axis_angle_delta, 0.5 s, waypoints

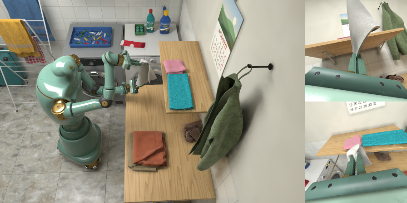R 622 -28 1375, 91 16 -37, 17 -99 0, 7. L 651 29 1105, 79 -20 58, 7 -91 -41, 3. Base. Camera 609 -1165 2450, 6 60 -80, 100 -6 3

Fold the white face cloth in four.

right position: -0.3 -1.4 -0.9; rotation: -0.02 0.03 1.00 1.8; gripper: 0.6
left position: -0.3 0.4 1.2; rotation: 0.95 0.25 0.21 6.8; gripper: 0.0
base: 0.0 0.0 0.0
